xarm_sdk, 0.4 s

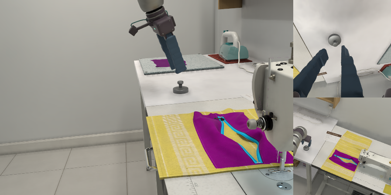R 736 -362 96, 34 -11 -93, 59 80 12, 48. Camera -78 -930 288, 72 63 -30, 64 -76 -7
arm.set_servo_cartesian([736.4, -362.1, 95.7, 172.9, 19.9, 141.2])
arm.set_gripper_position(350)

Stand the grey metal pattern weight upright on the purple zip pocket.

arm.set_servo_cartesian([737.5, -364.8, 70.2, 172.6, 22.4, 140.6])
